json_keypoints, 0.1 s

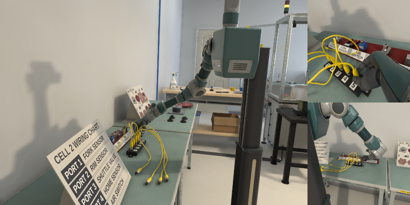R 472 -262 56, -4 75 -66, 100 8 2, 1, tips 16 35 124, 16 58 125, 7 45 63, -10 43 55, -22 42 51. Base. Camera 459 1193 535, -5 -98 -18, -100 4 3
{"arm": {"points": [477.1, -352.1, 135.4, 461.4, -263.3, 55.5, 482.6, -261.6, 56.0], "thumb": [16.3, 35.0, 123.7], "index": [16.3, 57.8, 125.0], "middle": [6.6, 44.9, 62.8], "ring": [-10.0, 43.0, 55.5], "little": [-21.8, 42.4, 50.7]}, "base": [0.0, 0.0, 0.000]}

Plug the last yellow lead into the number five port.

{"arm": {"points": [474.9, -351.2, 127.0, 459.3, -262.5, 47.0, 479.4, -260.9, 47.4], "thumb": [19.3, 70.5, 105.8], "index": [23.0, 23.6, 105.0], "middle": [6.6, 44.9, 62.9], "ring": [-10.2, 43.2, 55.4], "little": [-21.3, 42.5, 50.9]}, "base": [-0.1, 0.0, 0.000]}
